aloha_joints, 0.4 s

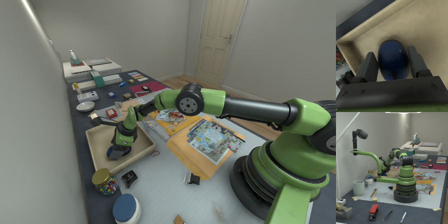R joints -31 84 41 29 39 103, 411 320 39, 20 53 -83, 94 -35 0, 59. Camera 68 326 421, 63 -50 -60, -62 -79 0
[-0.543, 1.459, 0.719, 0.507, 0.680, 1.790, 0.63]

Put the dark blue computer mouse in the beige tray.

[-0.545, 1.478, 0.705, 0.512, 0.674, 1.788, 0.81]
